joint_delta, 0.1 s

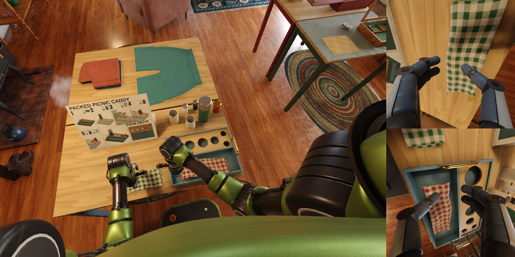R joints -39 -3 93 14 -106 42, 369 6 924, 33 0 -94, 94 -2 33, 40, tips 0 -29 145, 12 28 146, -12 28 147. L joints 2 -12 92 -1 -101 -3, 377 229 864, 32 -1 -95, -95 2 -32, 40, tips 0 29 145, 12 -28 147, -12 -28 146. Torso joints 828. Base. Camera 94 -17 1814, 45 -11 -89, -23 -97 0

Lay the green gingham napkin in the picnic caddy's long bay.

R494505495500500506501t500500500i500501500m500501500 L509501498499502491501t500500500i500500500m500500500 B500522497
